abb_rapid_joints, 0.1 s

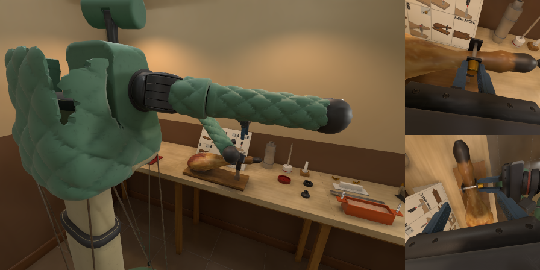R joints 79 69 -85 122 -96 87 -45, 634 -364 345, 0 1 -100, -99 -14 0, 92. L joints 84 -19 -122 93 -147 101 132, 601 -351 195, 86 12 -49, 13 -99 0, 20. Torso joints 935. Base. Camera -400 -709 695, 80 50 -32, 54 -84 3
T_ROB_R: MoveAbsJ [79.3,69.0,-85.2,122.3,-96.3,87.5,-45.0], vmax, fine, tool0;
T_ROB_R: g_MoveTo 92.4;
T_ROB_L: MoveAbsJ [83.7,-18.7,-121.5,93.1,-146.7,100.7,132.1], vmax, fine, tool0;
T_ROB_L: g_MoveTo 20.3;
Set_torso [934.7];
Set_base [0.0,0.0,0.0];

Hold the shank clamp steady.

T_ROB_L: MoveAbsJ [83.7,-18.7,-121.5,92.9,-146.7,100.6,132.0], vmax, fine, tool0;
T_ROB_L: g_MoveTo 6.6;
